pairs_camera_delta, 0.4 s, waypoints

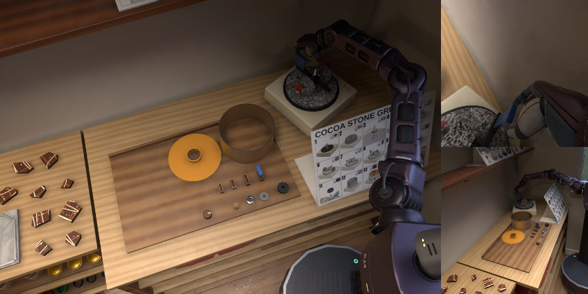R 296 -322 1237, 6 46 88, -63 -67 40, 20, tips 13 17 104, 13 62 105, 6 38 52, -8 35 47, -18 35 43. Base. Camera 1156, -7 -47 -88

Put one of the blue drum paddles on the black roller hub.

position x=+2 y=+11 z=+18 rotation rx=-0.3 ry=+0.5 rz=-0.2 grip=-15 thumb thumb_x=+1 thumb_y=+18 thumb_z=-4 index index_x=+2 index_y=-18 index_z=-4 middle middle_x=+0 middle_y=+0 middle_z=+0 ring ring_x=+0 ring_y=+0 ring_z=+0 little little_x=+0 little_y=+0 little_z=+0 | base forward=+0 left=+0 turn_left=+0.0
